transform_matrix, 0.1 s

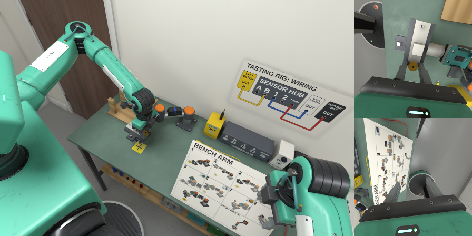R 441 -461 367, -1 0 -100, -81 -59 1, 70. L 454 58 174, 0 -1 -100, 97 23 0, 32. Base. Camera 140 -346 880, 52 39 -76, 69 -72 10
right matrix: 0.592 -0.806 -0.008 0.441 -0.806 -0.592 0.000 -0.461 -0.005 0.006 -1.000 0.367; gripper: 0.070
left matrix: -0.227 0.974 0.005 0.454 0.974 0.227 -0.009 0.058 -0.010 0.002 -1.000 0.174; gripper: 0.032
base: 0.000 0.000 0.000

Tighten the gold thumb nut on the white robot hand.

right matrix: 0.592 -0.806 -0.008 0.441 -0.806 -0.592 0.000 -0.460 -0.004 0.006 -1.000 0.367
left matrix: -0.660 0.751 0.007 0.454 0.751 0.660 -0.004 0.058 -0.008 0.003 -1.000 0.174
